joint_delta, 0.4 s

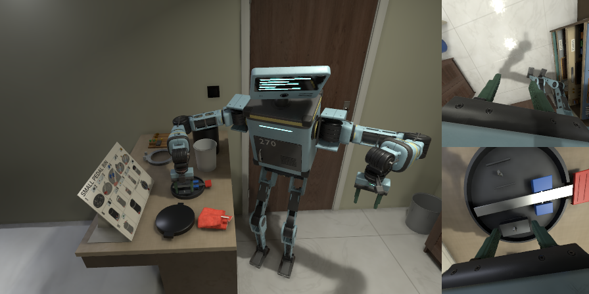R joints 95 61 -80 101 -98 87 4, 487 -356 923, 2 1 -100, -58 81 0, 67. L joints 115 92 -83 123 96 -99 31, 341 450 1041, 0 -1 -100, -1 -100 1, 60. Torso joints 454. Base. Camera 1295 359 1773, -75 -44 -50, -49 87 -5

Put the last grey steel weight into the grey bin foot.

R527606535576520548575500 B500500500
